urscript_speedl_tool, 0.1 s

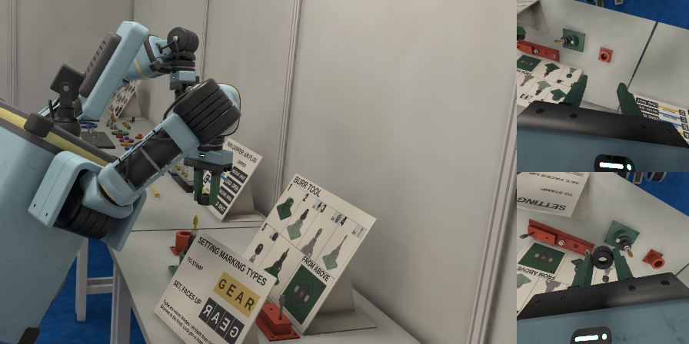R -91 393 1415, 1 100 0, -84 1 54, 35. L -195 243 1716, 6 99 -15, -36 16 92, 55. Camera 634, 2 22 98, 100 -9 0

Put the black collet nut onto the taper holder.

speedl(in_tool([-0.091, 0.112, -0.001, 0.00, 0.00, 0.00]), a=5) # right
rq_move(196) # right
speedl(in_tool([0.000, 0.000, 0.000, 0.00, 0.00, 0.00]), a=5) # left
rq_move(128) # left
